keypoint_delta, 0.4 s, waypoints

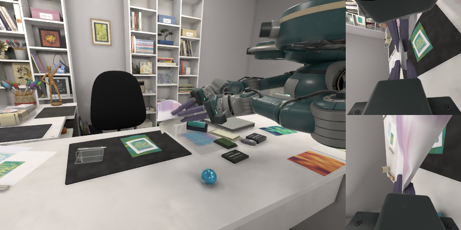R 16 174 639, -80 46 -37, 45 88 13, 5. L 41 169 593, -83 35 44, 45 89 13, 14. Camera 348, 1 27 96, 100 -3 0

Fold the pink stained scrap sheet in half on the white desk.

R500500500498496499502504500 L500500500494488498507512502
